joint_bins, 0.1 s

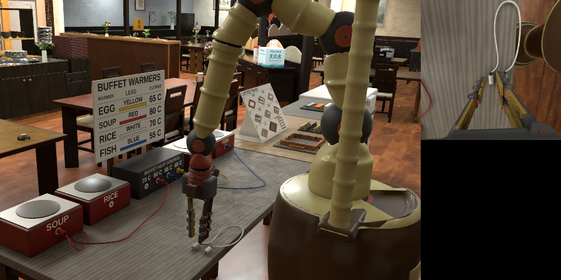R joints -22 9 48 111 -1 13 -71, 385 144 50, 0 0 -100, -100 -6 0, 27. Torso joints 330. Base. Camera -246 1110 674, 51 -81 -28, -84 -54 4

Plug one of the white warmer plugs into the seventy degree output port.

128 130 129 127 128 126 128 53 128 128 128 128
